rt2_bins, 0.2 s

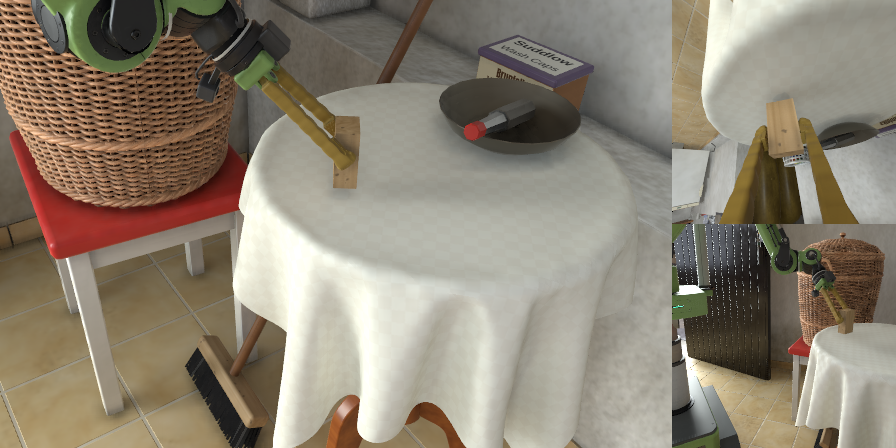R 612 553 786, 70 11 -71, -16 99 -1, 44. Camera 708 -181 1221, -10 79 -60, 99 16 5

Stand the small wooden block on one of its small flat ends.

0 128 128 118 128 126 128 170
